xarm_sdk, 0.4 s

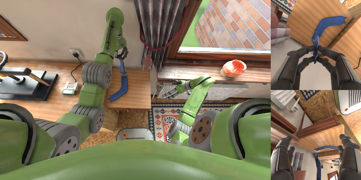R 438 -270 872, 26 48 -84, -87 50 1, 126, tips 18 -74 147, 18 74 147, -18 74 147, -18 -74 147. L 632 90 1024, 0 1 -100, -51 86 0, 0, tips 18 9 145, 18 -7 143, -18 -9 144, -18 8 144. Base. Camera 97 -2 1547, 45 -1 -89, -2 -100 0
right.set_servo_cartesian([438.4, -270.5, 871.6, 179.4, 33.0, -120.1])
right.set_gripper_position(850)
right.move_thumb(18.4, -73.8, 146.7)
right.move_index(18.4, 73.6, 146.7)
right.move_middle(-18.4, 73.6, 146.7)
right.move_ring(-18.4, -73.7, 146.7)
left.set_servo_cartesian([631.8, 90.0, 1024.2, 179.8, 0.3, -149.3])
left.set_gripper_position(2)
left.move_thumb(17.9, 9.0, 144.6)
left.move_index(18.4, -7.4, 143.4)
left.move_middle(-18.4, -8.5, 144.3)
left.move_ring(-18.4, 8.1, 144.1)
base.move(0.0, 0.0, 0.0)

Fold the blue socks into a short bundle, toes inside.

right.set_servo_cartesian([438.4, -270.7, 871.6, 179.4, 33.1, -120.1])
left.set_servo_cartesian([630.7, 90.5, 1010.4, 179.8, 0.3, -149.3])
left.set_gripper_position(0)
left.move_thumb(18.5, -7.1, 136.3)
left.move_index(18.4, 14.1, 131.5)
left.move_middle(-18.4, 14.5, 131.9)
left.move_ring(-18.4, -14.5, 131.9)
